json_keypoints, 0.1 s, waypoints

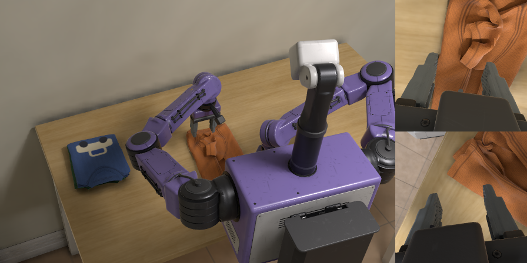R 299 -60 128, 0 0 -100, 67 75 0, 54. L 576 59 123, 7 0 -100, 6 -100 0, 58. Base. Camera -710 537 1466, 67 -24 -70, -31 -95 3
{"right": {"points": [299.8, -60.2, 247.5, 274.8, -87.6, 127.6, 324.0, -32.3, 127.5]}, "left": {"points": [567.8, 59.4, 242.4, 578.3, 20.6, 122.9, 573.7, 98.2, 122.6]}, "base": [0.0, 0.0, 0.000]}

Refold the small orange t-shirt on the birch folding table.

{"right": {"points": [300.4, -58.7, 247.0, 275.3, -87.0, 127.3, 324.2, -31.5, 126.7]}, "left": {"points": [580.6, 56.4, 208.9, 590.8, 22.9, 89.3, 586.9, 90.0, 89.1]}}
